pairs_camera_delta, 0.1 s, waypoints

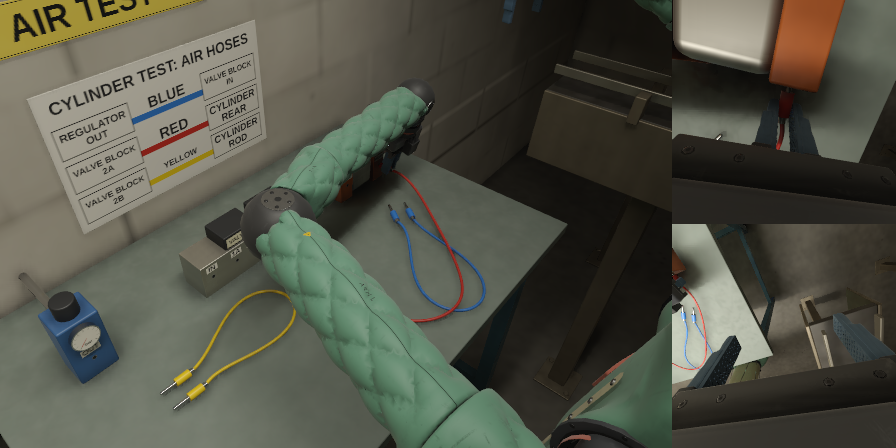R 430 -490 1196, -1 76 65, 75 -43 51, 110. L 131 -143 1289, -19 63 75, 66 -49 57, 14. Camera 783, 0 -76 -65

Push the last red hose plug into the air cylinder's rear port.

R: position x=-1 y=+0 z=+0 rotation rx=+0.1 ry=+0.3 rz=-0.3 | L: position x=-10 y=-6 z=+8 rotation rx=+0.5 ry=+0.0 rz=+0.2 grip=-14
